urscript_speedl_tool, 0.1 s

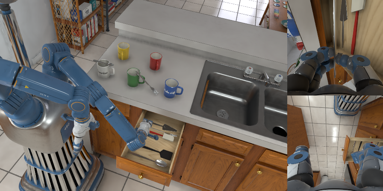R -176 869 609, 0 100 0, 34 0 94, 115, tips 0 -72 116, 15 70 117, -15 70 117. L 102 1152 889, 30 47 83, -16 88 -44, 0, tips 0 11 107, 15 -9 111, -15 -10 111. Camera 1975, 5 71 70, 100 -7 0

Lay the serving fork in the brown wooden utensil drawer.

speedl(in_tool([0.004, 0.000, -0.001, 0.00, 0.00, 0.00]), a=5) # right
rq_move(0) # right
set_thumb([0.000, 0.000, 0.000]) # right
set_index([0.000, 0.000, 0.000]) # right
set_middle([0.000, 0.000, 0.000]) # right
speedl(in_tool([0.003, 0.010, 0.005, -0.06, 0.00, 0.01]), a=5) # left
rq_move(255) # left
set_thumb([0.000, 0.000, 0.000]) # left
set_index([0.000, 0.000, 0.000]) # left
set_middle([0.000, 0.000, 0.000]) # left
